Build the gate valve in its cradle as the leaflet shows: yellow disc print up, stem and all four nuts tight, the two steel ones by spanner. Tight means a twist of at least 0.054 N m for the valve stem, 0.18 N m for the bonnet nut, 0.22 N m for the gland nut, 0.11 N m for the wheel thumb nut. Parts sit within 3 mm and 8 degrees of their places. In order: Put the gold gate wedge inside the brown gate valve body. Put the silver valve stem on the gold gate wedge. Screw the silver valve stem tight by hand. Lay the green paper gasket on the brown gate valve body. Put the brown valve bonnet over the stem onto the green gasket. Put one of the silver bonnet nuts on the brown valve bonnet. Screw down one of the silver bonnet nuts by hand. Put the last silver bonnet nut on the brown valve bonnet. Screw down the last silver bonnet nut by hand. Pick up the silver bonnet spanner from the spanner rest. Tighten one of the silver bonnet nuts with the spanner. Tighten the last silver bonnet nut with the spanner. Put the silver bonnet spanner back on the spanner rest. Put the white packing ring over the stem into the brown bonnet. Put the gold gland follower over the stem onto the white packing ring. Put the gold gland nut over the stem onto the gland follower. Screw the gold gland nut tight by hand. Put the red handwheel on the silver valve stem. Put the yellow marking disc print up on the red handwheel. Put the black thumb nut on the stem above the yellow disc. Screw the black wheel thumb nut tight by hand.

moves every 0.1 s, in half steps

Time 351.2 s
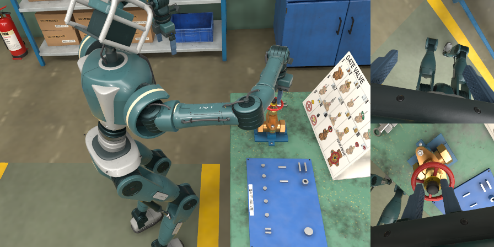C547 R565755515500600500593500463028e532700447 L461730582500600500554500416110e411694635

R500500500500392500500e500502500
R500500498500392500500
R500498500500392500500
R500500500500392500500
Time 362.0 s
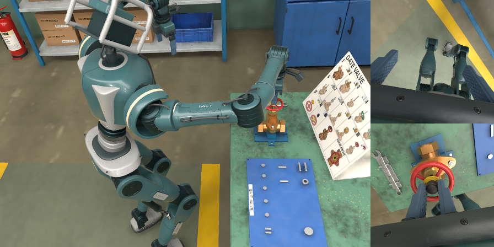C547 R566755514500600500474500403019e532697447 L461730582500600500554500416110e411694635

R500502502500608500500
R500502502502608500500
R500502502502608500500e498492500
R500502502500606500500
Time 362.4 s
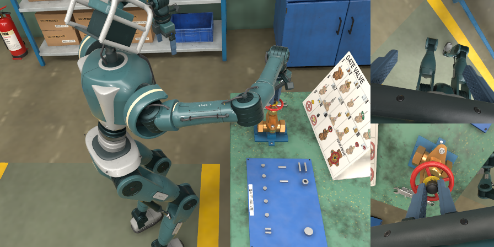C547 R566755514500600500413500451019e532696447 L461730582500600500554500416110e411694635

R500502502500608500500
R500502500500600500500
R500502500500562500500
R498502502500524500500
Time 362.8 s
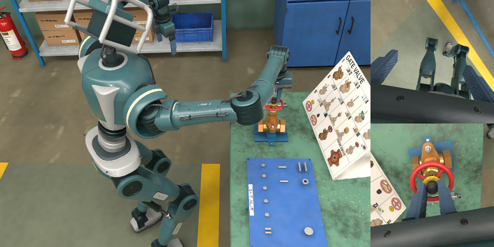C547 R565755514500600500400500507019e531695447 L461730582500600500554500416110e411694635

hold
hold
R500502500500498500515
R500502500500498500509
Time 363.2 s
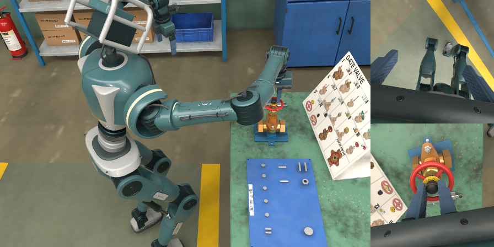C547 R565755514500600500400500508024e531695447 L461730582500600500554500416110e411694635

hold
R500500500
R500498500500492500500
R500498500500456500500e498496498
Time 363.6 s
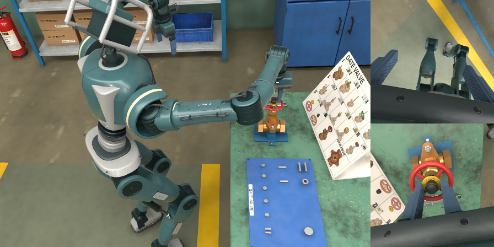C547 R565755514500600500400500501028e531695447 L461730582500600500554500416110e411694635

R500500500500416500500
R500500500500396500500
R500500500500392500500
R500500500500392500500
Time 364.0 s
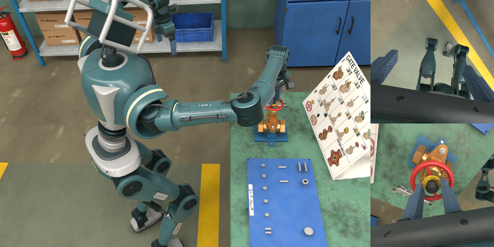C547 R565755514500600500427500432028e532696447 L461730582500600500554500416110e411694635

R500500500500392500500e500502498
R500500500500392500500
R500500500500392500500
R500502500500394500500
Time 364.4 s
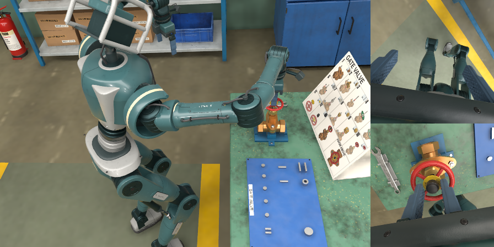C547 R565755514500600500499500400028e532698447 L461730582500600500554500416110e411694635

R500500500500394500500
R500500500500392500500
R500500500500392500500e500502500
R500500500500392500500
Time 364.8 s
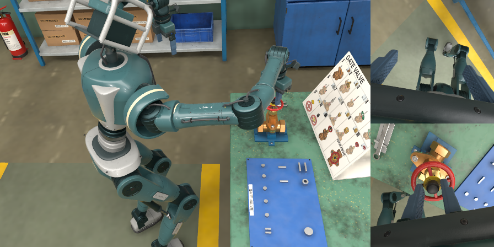C547 R565755515500600500571500429028e532699447 L461730582500600500554500416110e411694635

R500498500500392500500
R502500500500392500500
R500502500500392500500
R500500500500392500500e500498500
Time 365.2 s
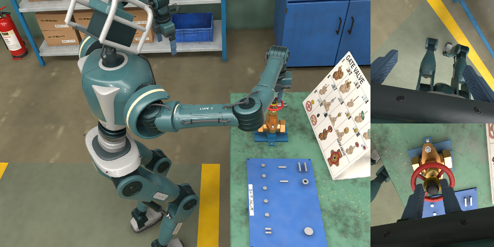C547 R565755515500600500600500503028e532701447 L461730582500600500554500416110e411694635

R500500500500392500500
R500500500500394500500
R500502498500394500500
R500500500500392500500
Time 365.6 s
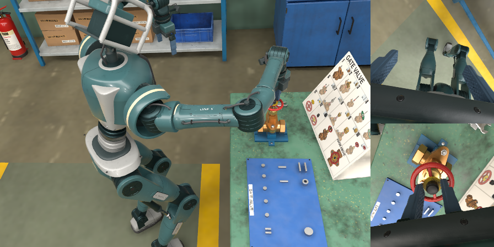C547 R565755514500600500568500574028e532702446 L461730582500600500554500416110e411694635

R500498500500392500500
R500498500500392500500e500500500
R500500500500392500500
R500500500500392500500
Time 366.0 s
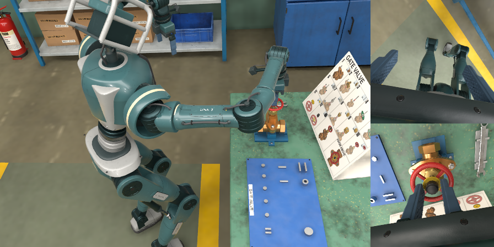C547 R565755514500600500493500600028e533702446 L461730582500600500554500416110e411694635

R500500500498400500500
R500502500498438500500
R500500500500478500500
hold
